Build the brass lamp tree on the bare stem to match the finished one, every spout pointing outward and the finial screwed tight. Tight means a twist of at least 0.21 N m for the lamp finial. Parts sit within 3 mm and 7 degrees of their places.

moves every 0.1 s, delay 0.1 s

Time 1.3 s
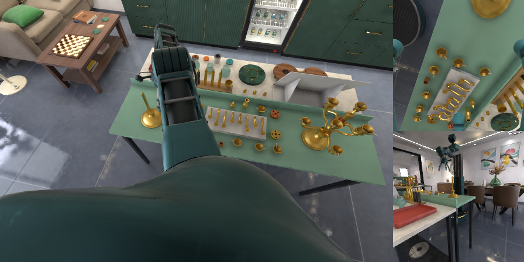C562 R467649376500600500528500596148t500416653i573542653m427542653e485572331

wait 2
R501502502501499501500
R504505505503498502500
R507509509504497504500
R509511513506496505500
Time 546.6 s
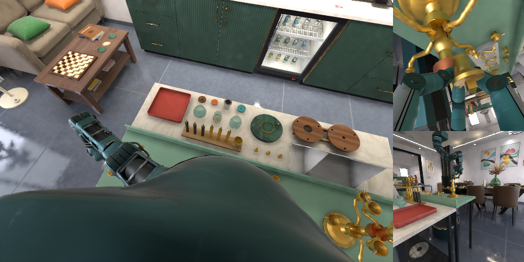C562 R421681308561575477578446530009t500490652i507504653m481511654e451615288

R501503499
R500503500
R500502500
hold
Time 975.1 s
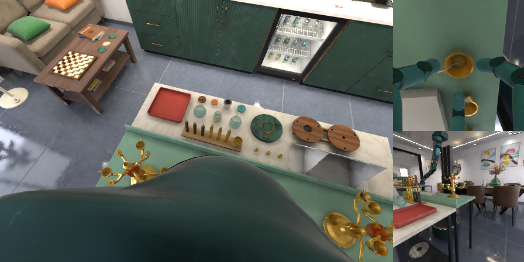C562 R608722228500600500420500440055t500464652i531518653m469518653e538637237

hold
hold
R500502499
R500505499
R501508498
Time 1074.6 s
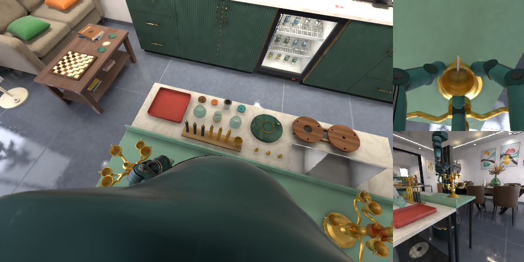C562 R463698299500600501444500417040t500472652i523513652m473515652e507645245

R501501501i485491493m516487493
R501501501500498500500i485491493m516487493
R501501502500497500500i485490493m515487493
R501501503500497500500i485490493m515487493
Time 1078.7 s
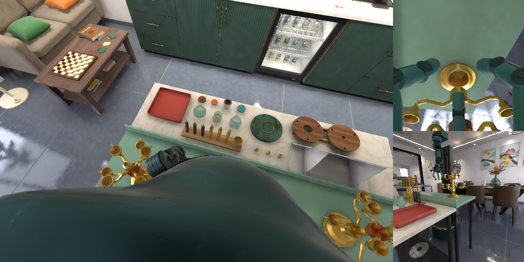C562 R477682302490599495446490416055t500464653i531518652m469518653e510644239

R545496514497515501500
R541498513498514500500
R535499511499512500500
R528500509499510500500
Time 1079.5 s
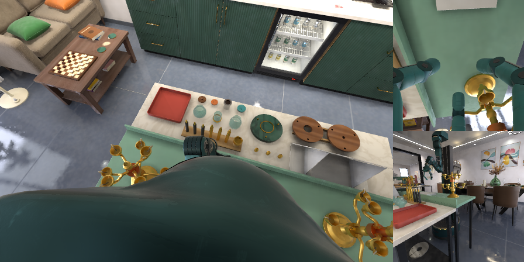C562 R503681309484598493425483437055t500464653i531518652m469518653e503645240

R500500500
hold
hold
Rt500495500i505503500m496502500
Rt500490500i510506500m491505500
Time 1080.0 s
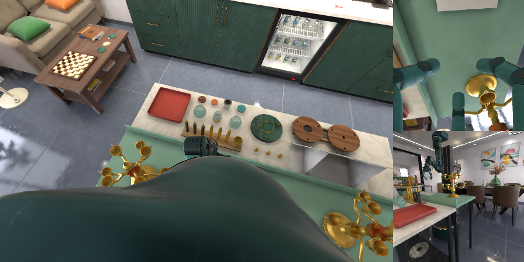C562 R503681309484599494424484437055t500464653i531518652m469518653e503645240

Rt500485500i514508500m487508500
Rt500483500i515509500m485509500
Rt500483500i515509500m484509500
Rt500483500i516509500m484509500
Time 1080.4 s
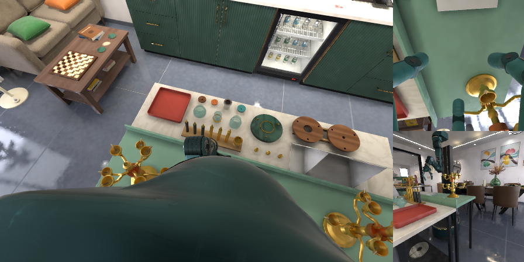C562 R503681309484599494424484437091t500445653i546527653m454527653e503645240

Rt500483499i516509499m484509499
Rt500483499i516509499m485509499
Rt500487500i514508499m486508499
Ri509505500
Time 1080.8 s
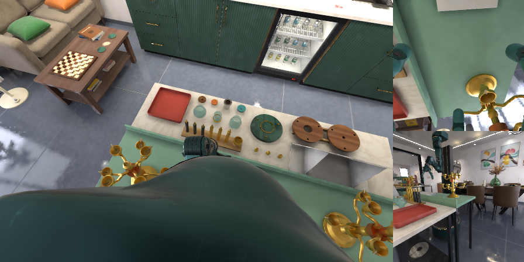C562 R503681309484599494424484437137t500423652i567538652m434538653e503645240

Rt500493500
Rt500496499
Rt500499499
Rt500501500
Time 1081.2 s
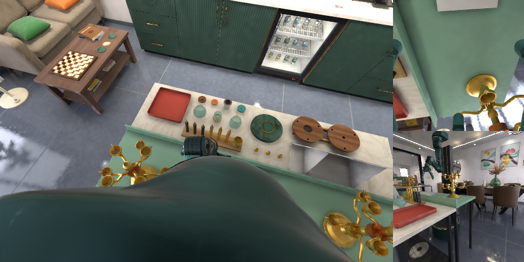C562 R503681309484599494424484437148t500415652i573542652m427542652e503645240

hold
hold
hold
hold
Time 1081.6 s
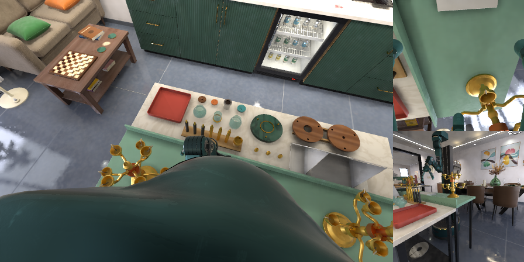C562 R503681309484599494424484437148t500416652i573542652m427542652e503645240

hold
hold
hold
hold
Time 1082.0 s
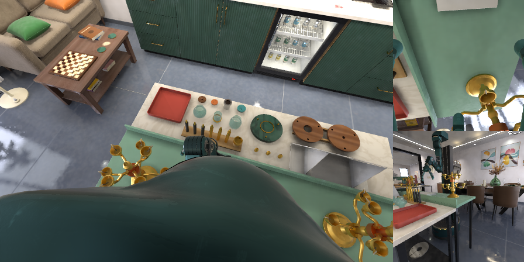C562 R503681309484599494424484437148t500416652i573542652m427542652e503645240

done
